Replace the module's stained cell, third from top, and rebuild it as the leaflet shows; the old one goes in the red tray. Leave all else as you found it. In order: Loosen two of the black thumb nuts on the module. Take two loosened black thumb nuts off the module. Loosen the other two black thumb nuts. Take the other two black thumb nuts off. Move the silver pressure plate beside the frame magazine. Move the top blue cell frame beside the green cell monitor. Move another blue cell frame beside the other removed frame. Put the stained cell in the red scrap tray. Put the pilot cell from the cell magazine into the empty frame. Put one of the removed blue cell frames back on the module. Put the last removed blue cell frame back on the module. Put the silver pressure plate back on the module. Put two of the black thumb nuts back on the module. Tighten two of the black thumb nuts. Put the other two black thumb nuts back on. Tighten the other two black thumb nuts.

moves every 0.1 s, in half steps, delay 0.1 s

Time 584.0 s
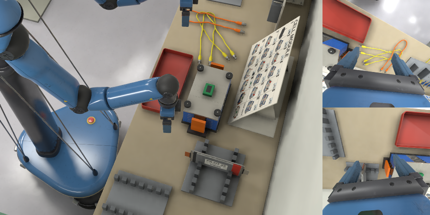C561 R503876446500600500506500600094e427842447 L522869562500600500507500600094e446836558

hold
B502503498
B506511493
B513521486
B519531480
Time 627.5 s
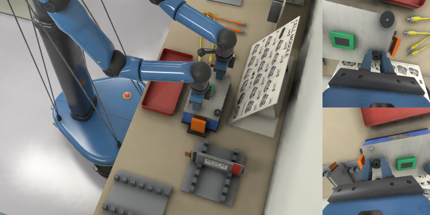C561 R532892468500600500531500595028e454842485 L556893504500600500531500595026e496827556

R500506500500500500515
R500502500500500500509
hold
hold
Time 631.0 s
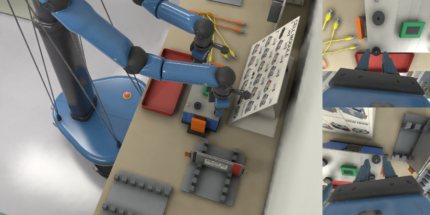C561 R551887460500600500500500400037e474828479 L536887513500600500451500413037e479840567

L500500500
L500500500500500500500
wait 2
L500500500
R498502500 L500502500
R498506500 L500506500
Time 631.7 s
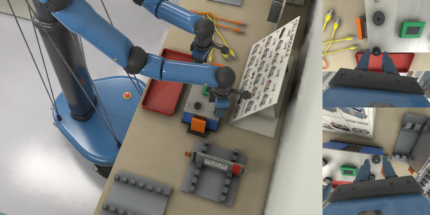C561 R551887460500600500501500400037e474829479 L537887512500600500451500413037e479840567

R498510500 L500508498
R498514500 L500512498
R498516500 L500516500
R500518500 L500518500
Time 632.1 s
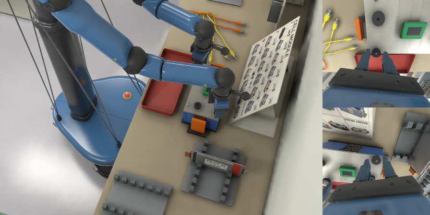C561 R551890460500600500501500400037e473829479 L537889512500600500451500413037e479840567

R500518500 L500516500
R500512500 L500512500
R500506500 L498508500
hold
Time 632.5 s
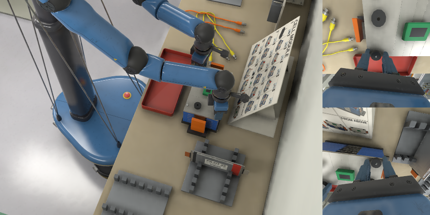C561 R551893460500600500501500400037e474828479 L537893512500600500451500413037e479840567

hold
R500500500500500500463 L500500500500500500463
hold
hold
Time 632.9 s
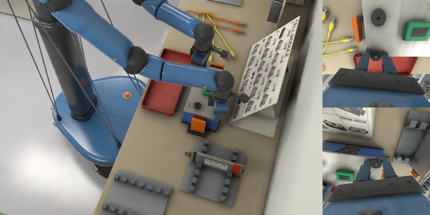C561 R551893460500600500501500400037e474828479 L537893512500600500451500413030e479840567

hold
L500498500
hold
R500498500500492500500 L500498500500492500500
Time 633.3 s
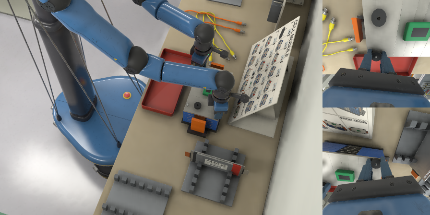C561 R551893460500600500501500400026e474828479 L537893512500600500451500413027e479840567

R500498500500454500500 L500498500500454500500
R500498500500414500500 L500498500500414500500
R498498500500396500500 L500498500500396500500
R498498500500392500500 L500498500500392500500
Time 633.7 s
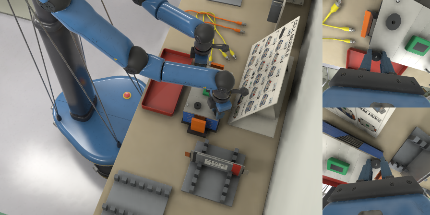C561 R551893460500600500552500415026e474828479 L537893512500600500503500400027e479840567

R500498500500390500500 L500498500500390500500
R500498500500390500500 L500498498500390498500
R500498500500392500500 L500498498500392498500
R500498500500392500500 L500498498500392500500
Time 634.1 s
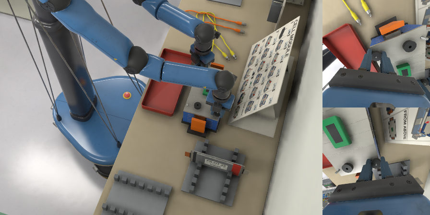C561 R551893460500600500598500482026e474828479 L537893513500600500576500435027e479840567

R500498500500392500500 L500498498500392500500
R500498500500392500500 L500498498500392498500
R500498500500392500500 L500498498500392498500
R500498500500392500500 L500498498500394500500
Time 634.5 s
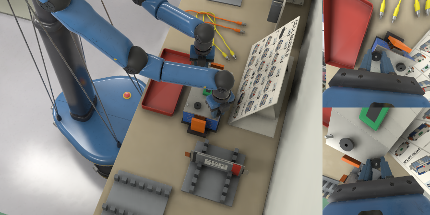C561 R551893460500600500580500560026e473829479 L536893513500600500599500513027e479840567

R500498500500392500500 L502498498500392498500
R500498500500392500500 L502498498500392498500
R500498500500392500500 L502498498500392498500
R500498500500394500500 L502498498500392498500
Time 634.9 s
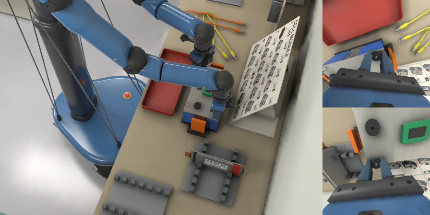C561 R551893460500600500509500600026e473829479 L536893512500600500558500582027e479840567

R500498500500394500500 L502498498500392498500
R500498500500392500500 L502498498500394498500
R500498500500392500500 L502498500502394500500
R500498500500392500500 L502498500502392500500
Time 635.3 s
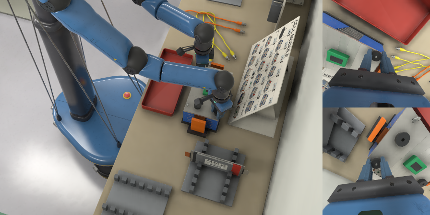C561 R551893460500600500433500575026e473829479 L536893512500600500480500598027e479840567

R500498500500392500500 L502498500502390500500
R500498502500392500500 L502498500500392500500
R500498502500392500500 L502498500500392500500
R500498502500392500500 L502498500502392500500
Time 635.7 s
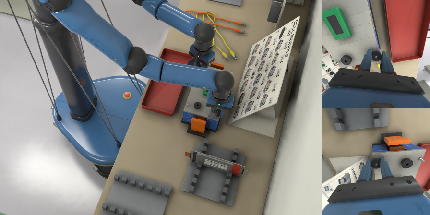C561 R551893460500600500400500501026e473829479 L536893512500600500414500551027e479840567

R500498502500392500500 L502498500502392500500
R500498502500392500500 L502498500500392500500
R500498500500392500500 L500498500500392498500
R500498500500400500514 L500498500500400498514
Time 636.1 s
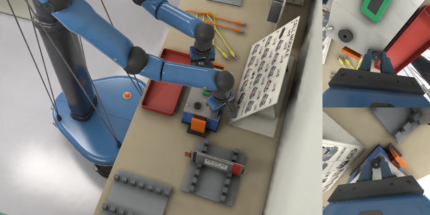C561 R551893460500600500432500427026e474828479 L537893512500600500405500470027e479840567

R500498500500438500511 L500498500500438500510
hold
hold
hold
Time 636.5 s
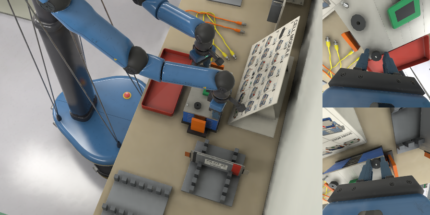C561 R551893460500600500454500411036e474828479 L537893512499600500416500446037e479840567

R498498500500500500500
hold
hold
R500500500500546500500 L500498500500546500500
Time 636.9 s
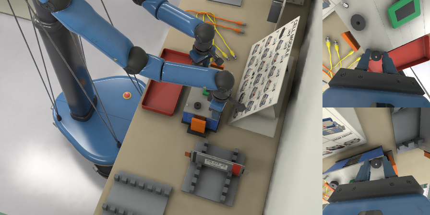C561 R551893460500600500454500411037e474828479 L537893512500600500416500446037e479840567

R500500500500592500500 L500498500500592500500
R500500502500606500500 L500500500500606500500
R498500502500608500500 L500500500500606500500
R498498500500608500500 L500498500500608500500
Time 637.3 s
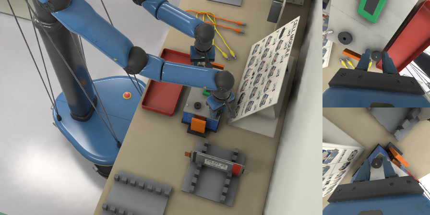C561 R551893460500600500406500467037e473829479 L537893512500600500402500518037e479840567

R500498500500608500500 L500498500500608500500
R500500500500608500500 L498500500500608500500
R500500500500608500500 L498500500500608500500
R498500500500606500500 L500500502500608500500
